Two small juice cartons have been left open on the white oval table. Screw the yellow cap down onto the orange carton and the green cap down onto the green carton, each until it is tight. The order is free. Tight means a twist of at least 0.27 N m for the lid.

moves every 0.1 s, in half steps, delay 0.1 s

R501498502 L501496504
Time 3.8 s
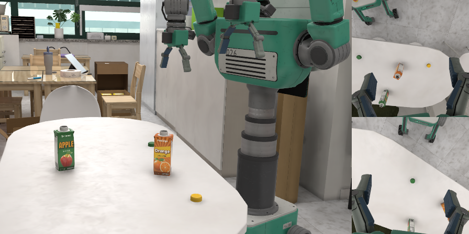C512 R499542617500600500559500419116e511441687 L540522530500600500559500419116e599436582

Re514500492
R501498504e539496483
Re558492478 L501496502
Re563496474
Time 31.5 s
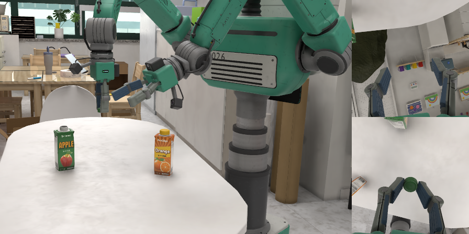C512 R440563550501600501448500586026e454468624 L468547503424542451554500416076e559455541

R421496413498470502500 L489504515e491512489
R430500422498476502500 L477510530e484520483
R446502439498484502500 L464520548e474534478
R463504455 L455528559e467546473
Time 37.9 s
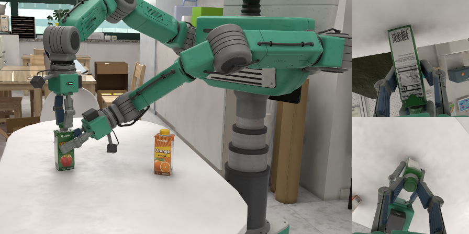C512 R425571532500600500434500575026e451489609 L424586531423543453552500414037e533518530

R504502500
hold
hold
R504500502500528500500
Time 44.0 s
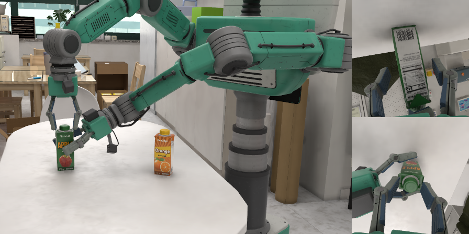C512 R426572532500600500402500483042e473484595 L424587531422543453551500414076e534519530

R502470500 L541474524
R504452502 L560456534
R504442502 L570446539e518450474
R504438502 L566438540
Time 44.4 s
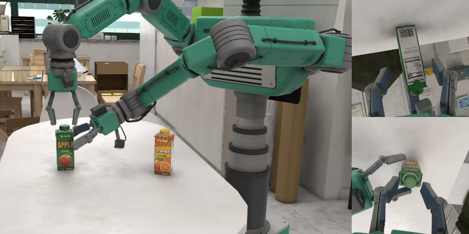C512 R426566532500600500402500483042e474481597 L432581536422542454551500414076e537510525

R502438502 L555438533
R504444502 L540446522
R502448502 L528458515
R502460500 L515476509
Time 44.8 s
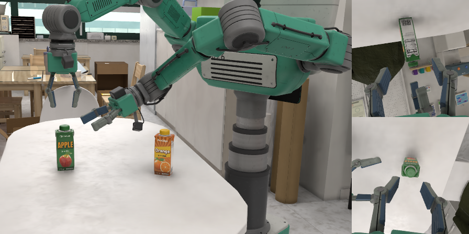C512 R426554532500600500402500483042e475476598 L442570542422542454551500414076e540500523

R502470500
R502484500
R504492502 L502496500
hold
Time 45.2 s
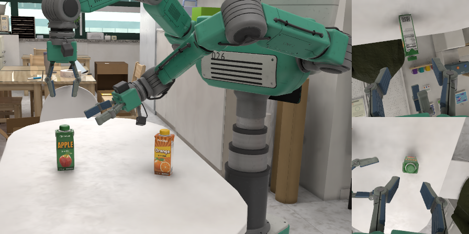C512 R426550532500600500402500483042e476476599 L443568543422543454551500414076e540499523

hold
hold
hold
hold
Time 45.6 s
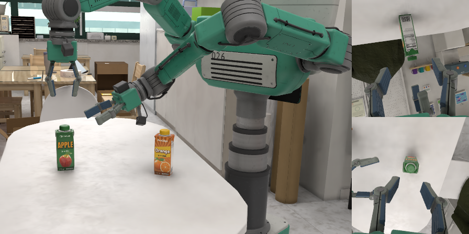C512 R426550532500600500402500483042e476475599 L443568543422543453551500414076e540499523

hold
hold
hold
hold
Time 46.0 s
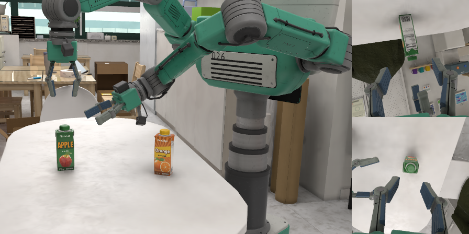C512 R426550532500600500402500483042e476475599 L443568543422543453551500414076e540499523

R502496502
done
